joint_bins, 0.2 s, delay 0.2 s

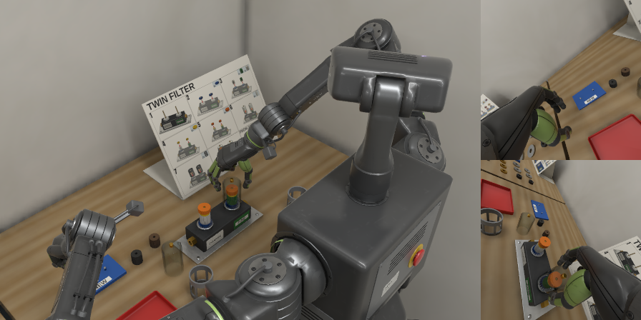R joints 120 40 -142 115 -110 19 -138, 460 -132 956, 0 0 -100, 70 71 0, 56, tips 15 11 125, 24 82 125, 6 83 125, -10 40 66, -21 39 60. L joints 84 79 -83 125 62 -67 51, 443 316 1023, 0 0 -100, -100 1 0, 35, tips 15 -22 124, 24 -72 125, 7 -72 126, -10 -40 66, -21 -39 60. Torso joints 455. Base. Camera -261 610 1862, 53 -57 -62, -73 -69 1

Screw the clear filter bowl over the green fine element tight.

128 128 128 128 128 128 128 105 128 131 128 128 125 128 128 124 128 128 128 128 128 128 128 128 128 128 128 128 128 128 95 128 128 128 128 128 128 128 128 128 128 128 128 128 128 128 128 128 128 128
